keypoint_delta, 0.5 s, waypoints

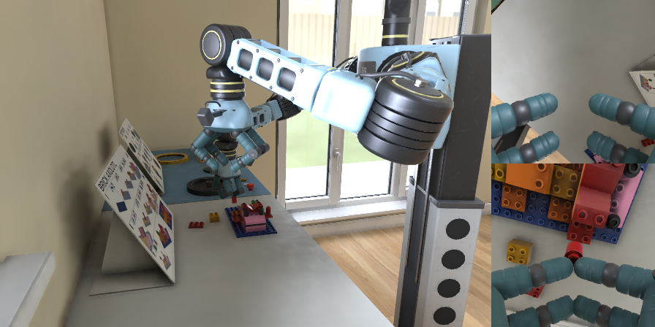R -59 411 1062, 1 100 0, 46 0 -89, 0, tips 19 -8 109, 19 9 108, -19 7 108, -19 -6 108. L -32 194 635, 0 100 -1, -91 0 42, 22, tips 19 19 109, 19 -19 109, -19 -19 109, -19 19 109. Base. Camera 511, 0 27 96, 100 1 0

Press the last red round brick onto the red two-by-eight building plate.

R500540499500500499500500499t500502499i500497498m500497498r500502498 L500500500496500502504500498t500500500i500500500m500500500r500500500 B500500500
